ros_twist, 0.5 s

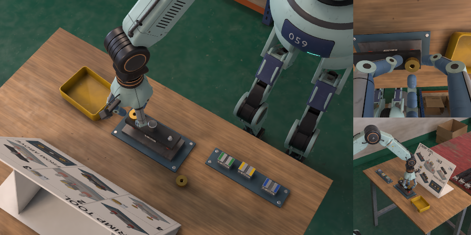R 507 -248 87, 0 0 -100, -55 -83 0, 38, tips 0 -27 146, 24 13 147, -24 13 146. Base. Camera 996 180 1191, -42 -26 -87, -54 84 1

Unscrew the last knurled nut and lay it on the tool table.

twist: {linear: {x: -0.003, y: 0.000, z: -0.014}, angular: {x: 0.01, y: 0.00, z: -2.06}}
gripper: {position: 0.033}
thumb: {thumb_x: 0.000, thumb_y: 0.009, thumb_z: 0.000}
index: {index_x: -0.012, index_y: -0.006, index_z: 0.000}
middle: {middle_x: 0.008, middle_y: -0.004, middle_z: 0.000}
cmd_vel: {linear: {x: 0.000, y: 0.000}, angular: {z: 0.000}}
